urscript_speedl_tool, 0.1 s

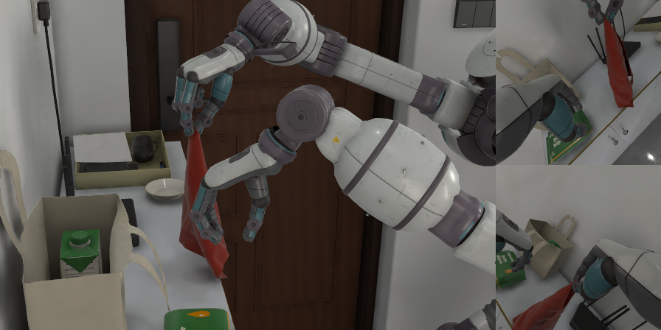R -99 426 1242, -25 95 -18, -79 -31 -54, 0, tips 22 49 151, 27 66 153, 9 56 79. L -18 550 1063, 0 100 0, 100 0 -8, 34, tips 21 -31 153, 30 -85 155, 6 -85 154. Camera 1679, 1 37 93, 100 -1 0

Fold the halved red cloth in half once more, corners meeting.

speedl(in_tool([-0.112, 0.000, -0.028, 0.09, -0.02, -0.01]), a=5) # right
rq_move(255) # right
set_thumb([0.000, 0.000, 0.000]) # right
set_index([0.000, 0.000, 0.000]) # right
set_middle([0.000, 0.000, 0.000]) # right
speedl(in_tool([-0.002, 0.001, 0.000, 0.00, 0.00, 0.00]), a=5) # left
rq_move(183) # left
set_thumb([0.000, 0.000, 0.000]) # left
set_index([0.000, 0.000, 0.000]) # left
set_middle([0.000, 0.000, 0.000]) # left
